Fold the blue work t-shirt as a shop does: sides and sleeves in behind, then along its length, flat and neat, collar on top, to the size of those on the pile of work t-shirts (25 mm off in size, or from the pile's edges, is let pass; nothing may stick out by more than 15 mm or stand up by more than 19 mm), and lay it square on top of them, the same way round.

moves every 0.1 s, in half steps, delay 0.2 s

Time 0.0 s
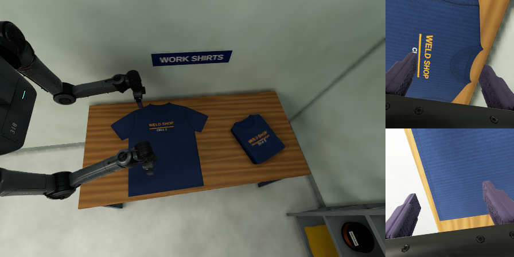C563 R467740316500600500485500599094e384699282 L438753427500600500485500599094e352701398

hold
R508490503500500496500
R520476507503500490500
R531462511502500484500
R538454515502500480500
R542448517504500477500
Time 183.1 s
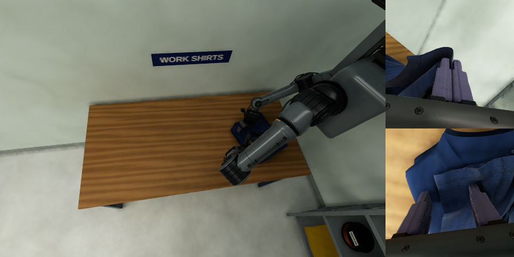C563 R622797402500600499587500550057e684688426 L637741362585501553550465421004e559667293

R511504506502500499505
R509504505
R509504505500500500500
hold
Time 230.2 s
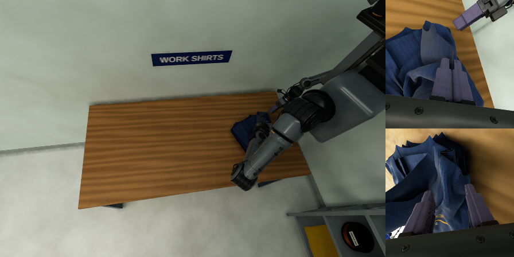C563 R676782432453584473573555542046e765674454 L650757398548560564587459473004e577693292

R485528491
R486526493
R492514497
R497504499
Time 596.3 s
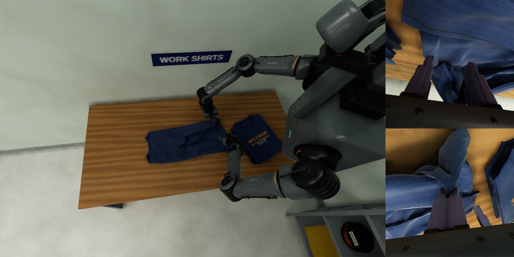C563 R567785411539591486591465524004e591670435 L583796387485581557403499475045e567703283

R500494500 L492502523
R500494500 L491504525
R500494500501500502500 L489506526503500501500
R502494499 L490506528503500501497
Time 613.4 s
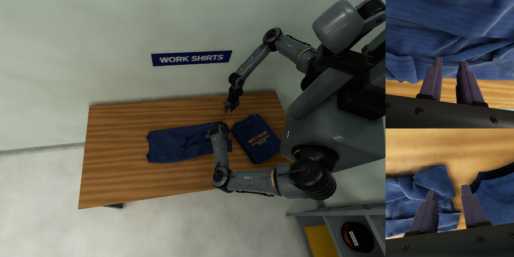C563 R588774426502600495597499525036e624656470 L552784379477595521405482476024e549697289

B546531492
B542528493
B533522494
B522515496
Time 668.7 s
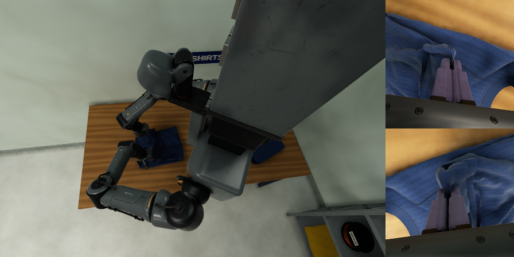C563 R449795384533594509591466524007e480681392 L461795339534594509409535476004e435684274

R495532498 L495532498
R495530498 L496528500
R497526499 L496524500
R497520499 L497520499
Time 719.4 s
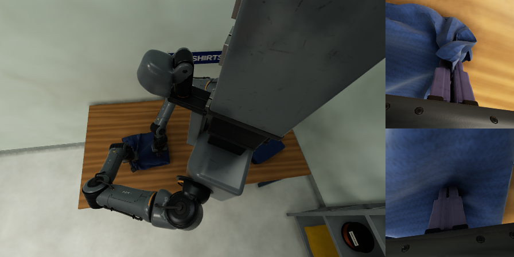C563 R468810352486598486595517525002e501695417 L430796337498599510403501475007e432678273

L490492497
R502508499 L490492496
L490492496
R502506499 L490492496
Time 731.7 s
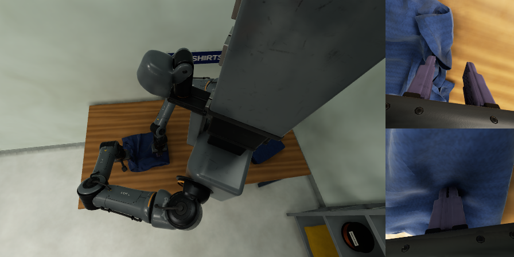C563 R468810352486598486595517525002e501695417 L418790338498599510403500475043e431675274

L501518502
L501524502
L502528499
L501530497
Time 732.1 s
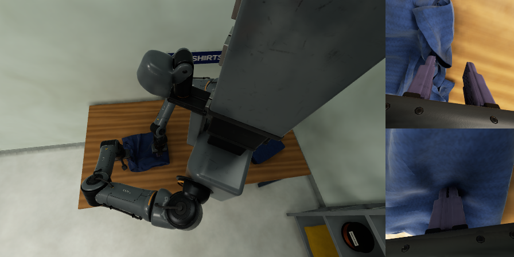C563 R468810352486598486595517525002e501695417 L418794339498599510403500474043e433678276

L502530499
L502526499
hold
L501504497
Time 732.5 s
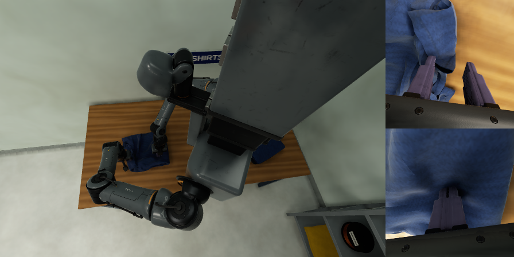C563 R468810352486598486595517525002e501695417 L418800339498599510403500474043e435682278

hold
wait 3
L502504499500500500494
L501506497500502500487
hold
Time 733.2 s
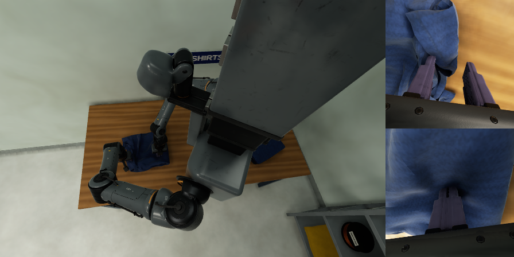C563 R468810352486598486595517525002e501695417 L418801339497599510403500474043e435682278

hold
L500500500
L500500500500500500497
hold
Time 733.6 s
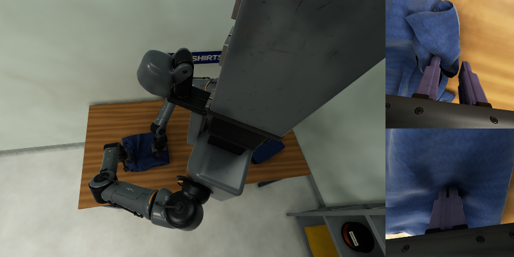C563 R468810352486598486595517525002e501695417 L418802339498599510403500475030e435683278

L502500499500500500494
hold
L499500498
hold
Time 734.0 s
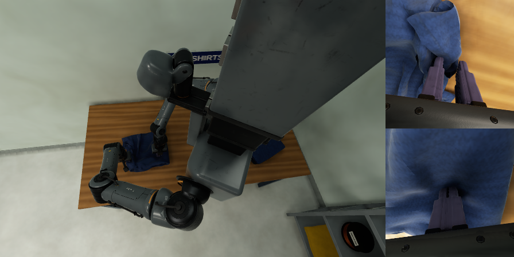C563 R468810352486598486595517525002e501695417 L418802339497599510403500475021e435683278

hold
L502502499500500500493
hold
L500500500
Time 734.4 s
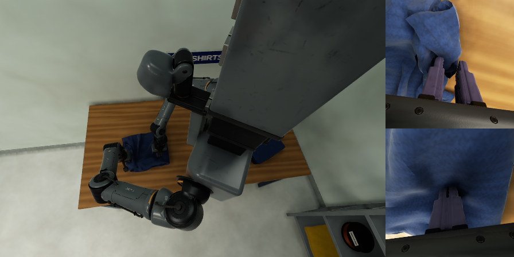C563 R468810352486598486595517525002e501695417 L417801339497599510403500475015e435683278

L500500500
hold
L502502499500500500494
hold
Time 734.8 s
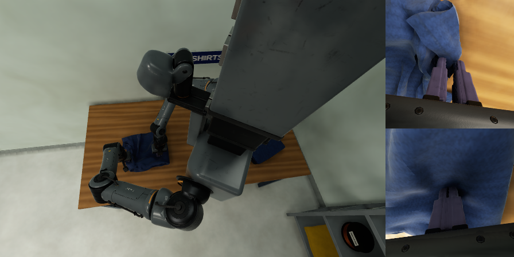C563 R468810352486598486595517525002e501695417 L417802339497599510403500475014e435683278

L499500498
hold
L500500500500500500495
L502500499
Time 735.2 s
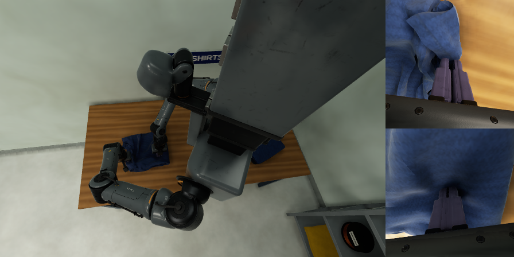C563 R468810352486598486595517525002e501695417 L417802339497599510403500475006e435683278

hold
L499500498
hold
hold
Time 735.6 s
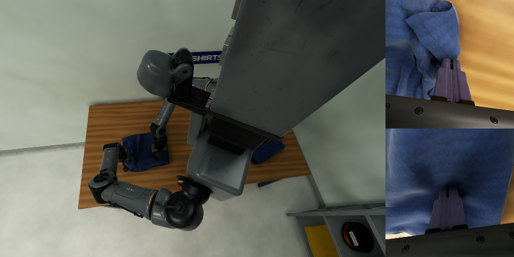C563 R468810352486598486595517525002e501695417 L417801339497599510403500475002e435683278

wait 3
L499500498498500501500
L497494499499500503500
L495490498500500504500
L494490496500500504500e494486502
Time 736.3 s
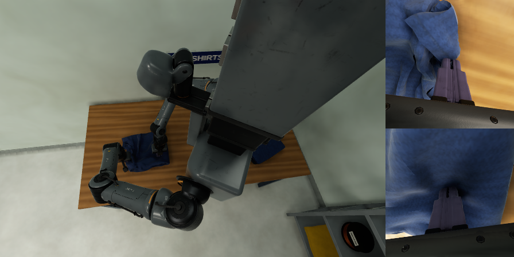C563 R468810352486598486595517525002e501695417 L416801339497599510403499475002e435682278

L495492498497498503500e499488503
L494492500498500505500e498492501
L495492498e497494497
L492492497500500504500e497494497
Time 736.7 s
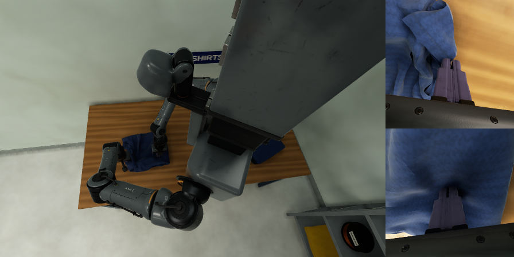C563 R468810352486598486595517525002e501695417 L415799338494599509403496475002e434680278

L490494496498498505500e498494501
L492498497
L492498497500500504500
L491500495500500504500
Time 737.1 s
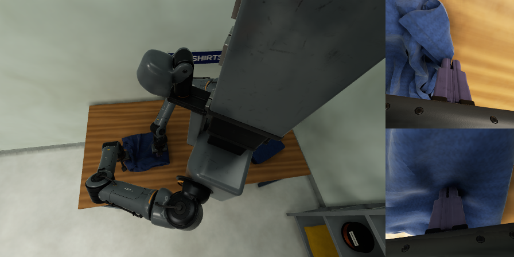C563 R468810352486598486595517525002e501695417 L413797338490599508404492475002e434679278

L490500496498500505500
L490500497
L490500497499500503500
L490502496499500503500
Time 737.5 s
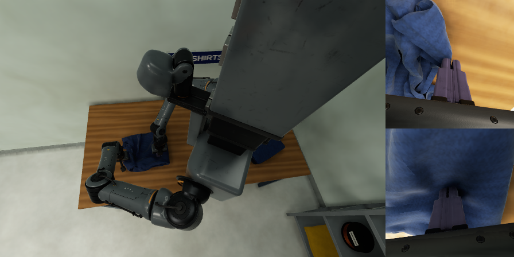C563 R468810352486598486595517525002e501695417 L411797337487599507404489475002e434679278

L490502497500500504500
L490500497500500504500
L490500496
L488500496499500503500
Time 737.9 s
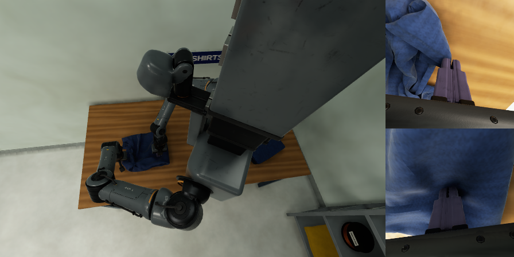C563 R468810352486598486595517525002e501695417 L408797337485599507404487475002e434679278

L490500496499500503500
L490500497500500504500
L488502496500500504500
L490502497499500503500
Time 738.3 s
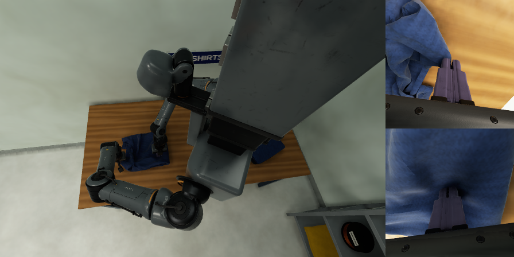C563 R468810352486598486595517525002e501695417 L406797336483598506404485475002e434679278

L490500497499500503500e502508499
L490500497499500503500e502510495
L489502494499500503500
L490502496499500503500
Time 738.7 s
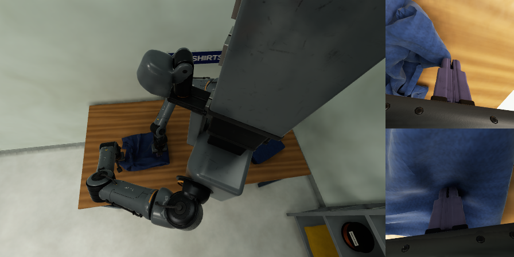C563 R468810352486598486595517525002e501695417 L403797335480598505405482475002e434680278

L490502496499500503500
L490502496499500503500
L488500496500500504500
L488500498
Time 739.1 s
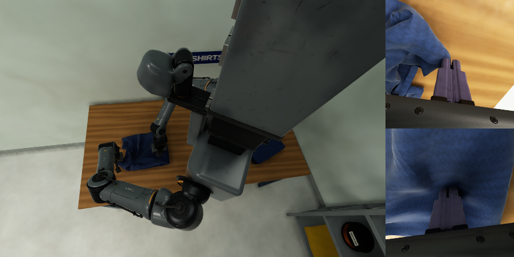C563 R468810352486598486595517524002e501695417 L401798334479598505405481475002e434681278

hold
hold
hold
L499500498
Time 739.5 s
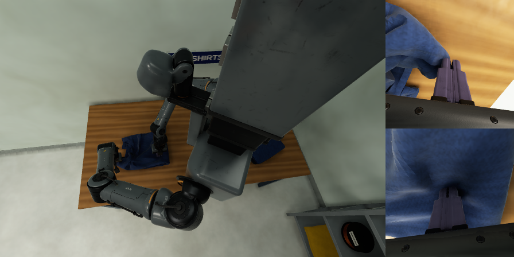C563 R468810352486598486595517524002e501695417 L399798334478597505405479475002e434681278

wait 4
L502492499500500500500
L504482500501500497500
L504474500500500496500
L509472501501500493500
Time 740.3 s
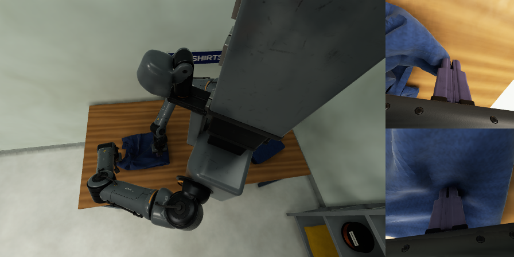C563 R468810352486598486595517524002e501695417 L399796334478597505405480475002e433679277

L512468502501500493500
L512466502501500493500
L514464503503500490500
L516462502503500490500
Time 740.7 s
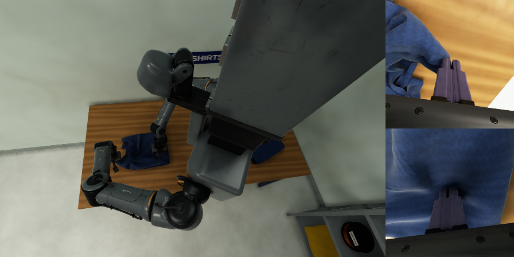C563 R468810352486598486595517524002e501695417 L401790335483598506404485475002e431675274

L517462504501500493500
L519464505501500493500
L519462505501500493500e491472495
L523462504501500493500
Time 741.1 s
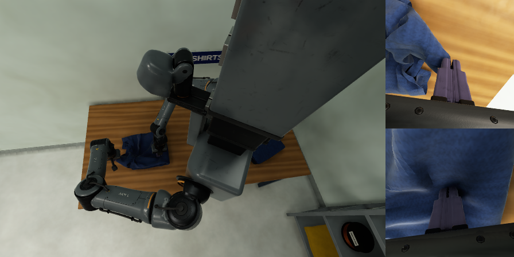C563 R468810352486598486595517524002e501695417 L405781336489599508404491475002e429670271

L524464505
L526468505500500496500
L524470505501500493500
L524474505
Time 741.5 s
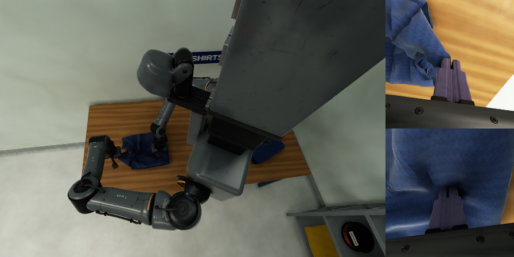C563 R468810352486598486595517525002e501695417 L409773337493599509403495475002e428665268

L521478504500500496500
L517480504
L509488501
hold
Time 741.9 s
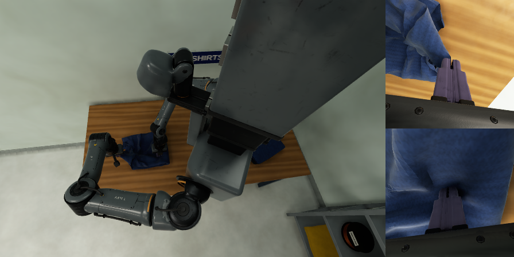C563 R468810352486598486595517524002e501695417 L414767338496599510403499474002e427663267

hold
hold
hold
hold
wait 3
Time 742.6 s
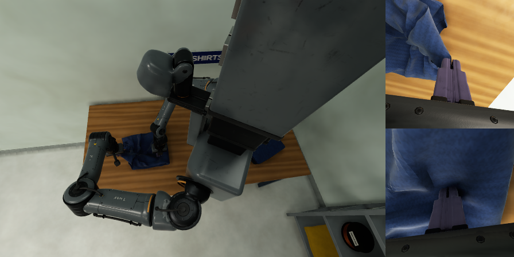C563 R468810352486598486595517525002e501695417 L415766338497599510403499474002e427662267

hold
L498498501501500497500
L496496500
L495494498
L497494497
L495494498
L495494498
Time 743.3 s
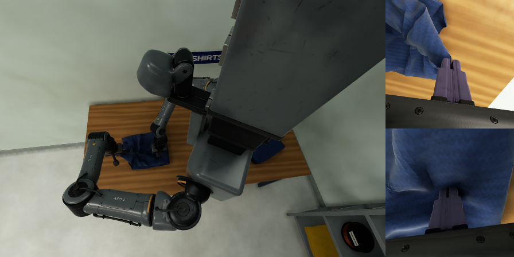C563 R468810352486598486595517525002e501695417 L414765338498599510403500474002e427662266

L495494498
L495494498
L495494498
L495494498
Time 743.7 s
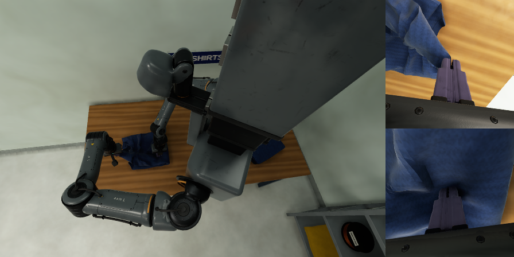C563 R468810352486598486595517524002e501695417 L412764337498599510403500475002e427661266

L493494499
L493492499
L496492500
L495494498
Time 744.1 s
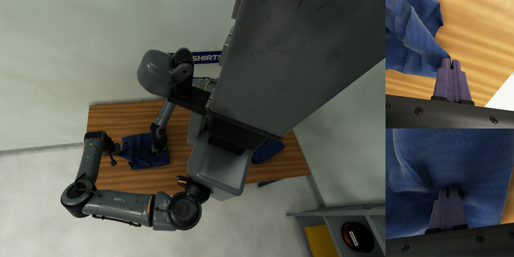C563 R468810352486598486595517524002e501695417 L411763337498599510403500474002e427660266

R504508500 L493494499
L493494499
hold
hold
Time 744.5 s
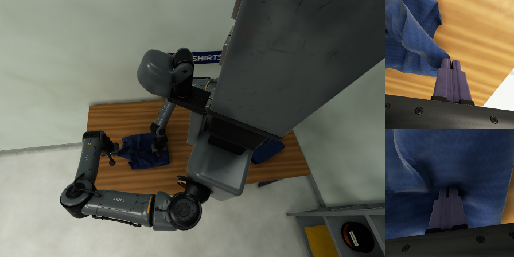C563 R468810352486598486595518524002e501695417 L410762337498599510403501475002e427660266

L500500500500500500500
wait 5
L504504498
R504504500 L509506501
R507492501 L512508502
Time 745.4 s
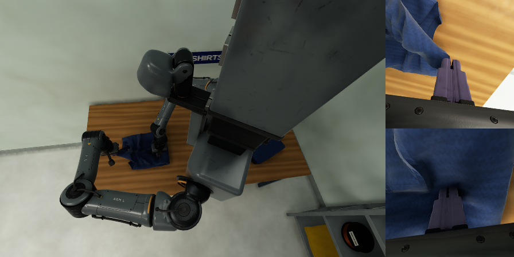C563 R468810352486598486595518524002e501695417 L410762337498599510403501475002e427660266

R510476503 L514510503501502502500
R509460507 L514510503
R506452508500498500500 L512508502
R502450510499498498500
